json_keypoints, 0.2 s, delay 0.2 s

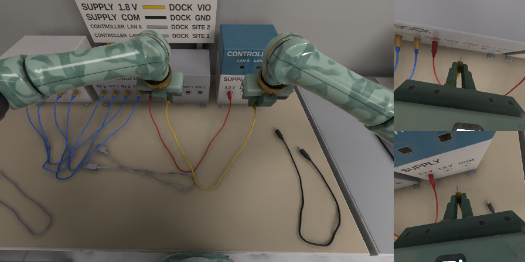R 543 -172 87, 39 -1 -92, -2 -100 0, 11. L 568 89 81, 40 -3 -92, -9 -100 -1, 11. Base. Head 0 54. Camera 153 0 470, 59 0 -80, 0 -100 0
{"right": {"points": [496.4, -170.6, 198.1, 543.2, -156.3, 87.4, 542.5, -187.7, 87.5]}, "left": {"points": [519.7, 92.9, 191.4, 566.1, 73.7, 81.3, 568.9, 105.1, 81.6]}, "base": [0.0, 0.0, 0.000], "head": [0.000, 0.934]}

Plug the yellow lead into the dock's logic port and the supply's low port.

{"right": {"points": [528.6, -157.0, 173.7, 575.9, -146.9, 63.5, 576.0, -167.4, 63.5]}, "left": {"points": [532.8, 109.9, 171.6, 580.6, 101.3, 61.4, 580.7, 121.8, 61.7]}, "base": [-0.1, 0.0, 0.000], "head": [0.000, 0.932]}
